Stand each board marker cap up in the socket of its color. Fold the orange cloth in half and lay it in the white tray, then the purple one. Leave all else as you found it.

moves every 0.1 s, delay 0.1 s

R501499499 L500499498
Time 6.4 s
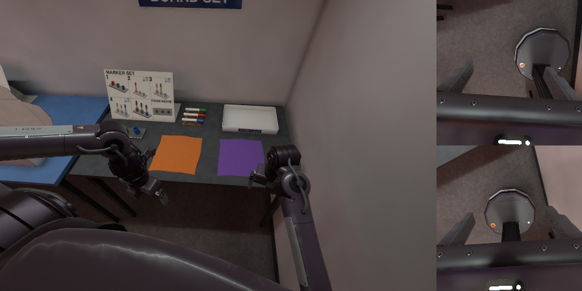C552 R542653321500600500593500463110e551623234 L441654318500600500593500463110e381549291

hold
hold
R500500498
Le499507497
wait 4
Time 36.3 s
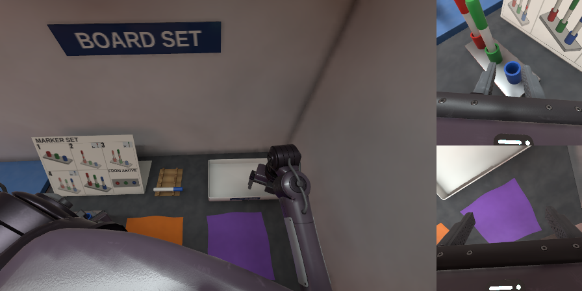C552 R542654321500600500593500463110e551623234 L371691312431557545568531566040e383576283

L560497502466527495500
L558498503467528495500
L554498504467529495500
L549498506468530496500
L545497507469531497500
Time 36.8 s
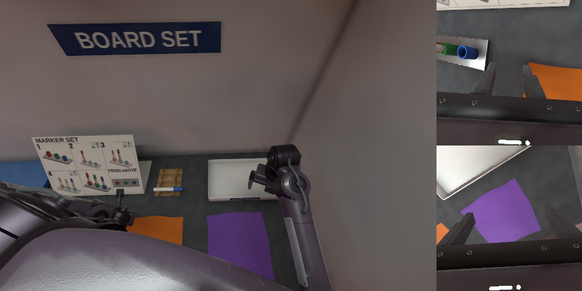C552 R542653321500600500593500463110e551623234 L401690314458586529589545496040e381565287

L542496511470533497500
L539495515471533498500
L536496520473534500500
L534498525474535502500
L531500532475535505500
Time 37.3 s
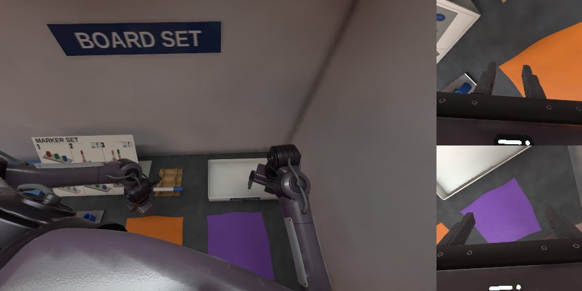C552 R542653321500600500593500463110e551623234 L422689323469595503562522425040e389578294

L531500537478535507500e551539535
L529501534484529509500e554525539
L526501530489523510500e554507543
L524500529492520510500e555495543
L521498528496516509500e552492535
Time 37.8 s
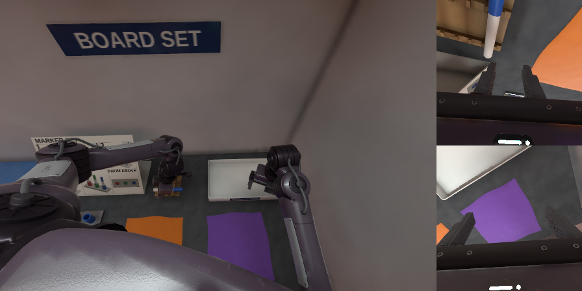C552 R542653321500600500593500463110e550623233 L437690341453588495513501401040e417588314

L518498522498512509500e547494524
L511498513499507506500e531498513
L505498504500503502500e513500505
hold
hold
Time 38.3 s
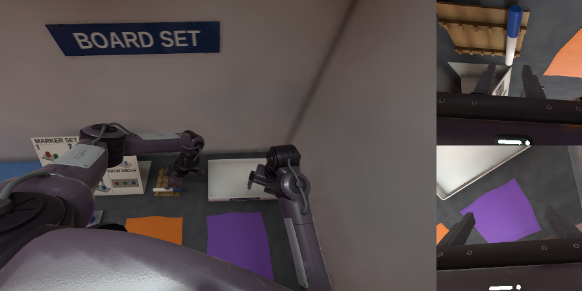C552 R542653320500600500593500463110e550623233 L442690348445584499501499400040e429586320

hold
hold
L497511498e507501501
L492523497e510505500
L491528497e511510497
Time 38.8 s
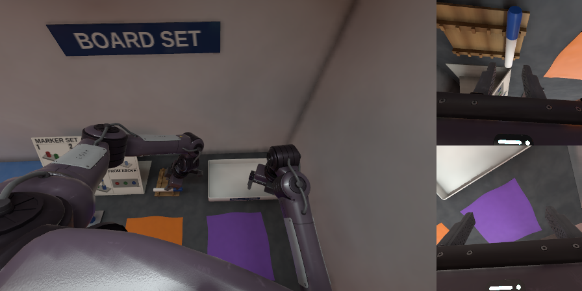C552 R542653321500600500593500463110e550623233 L440695348445584499501500400040e431587320

L492528497
L493525498
L494520498
L498510499
hold
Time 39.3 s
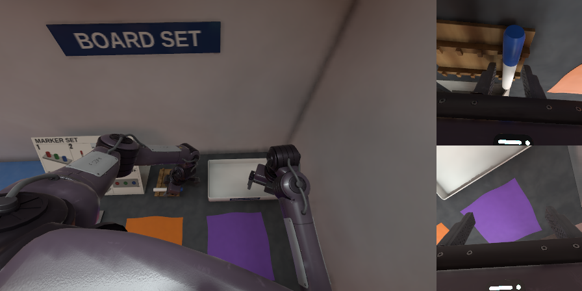C552 R542653321500600500593500463110e550623233 L436707347445584499501499400040e436593318

hold
hold
L500499498501500500460
hold
hold
hold
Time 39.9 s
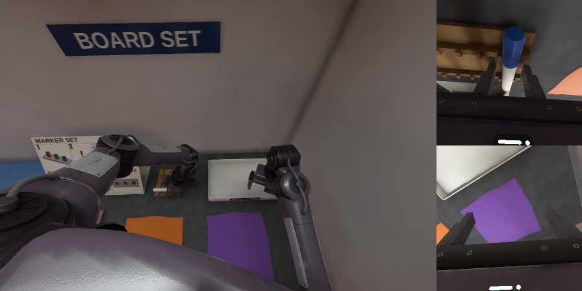C552 R542653321500600500593500463110e550623233 L436708347446584500501500400036e435593318

hold
hold
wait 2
L499486498501499499500
L495475495502496497500
L486474487507488492500
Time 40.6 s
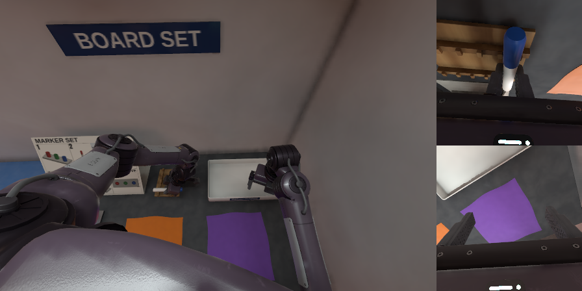C552 R542654321500600500593500463110e550623233 L436704347447585500502501400017e429589318

L477478479513479486500
L470481475517473483500
L466484473519469483500
L465488474521468484500
L464492476522467486500
